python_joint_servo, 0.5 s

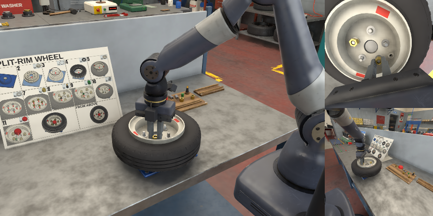R joints -40 36 92 0 53 92, 394 282 88, -1 0 -100, -80 -60 0, 16. Torso joints 530. Base. Camera -202 661 573, 73 -49 -48, -55 -83 2
arm.servo_j([-0.696, 0.620, 1.602, 0.008, 0.922, 1.614])
arm.gripper.move(0.016)
torso.move(0.530)
base.move(0.000, 0.000, 0.000)

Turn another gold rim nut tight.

arm.servo_j([-0.693, 0.617, 1.605, 0.005, 0.921, 2.794])
arm.gripper.move(0.010)
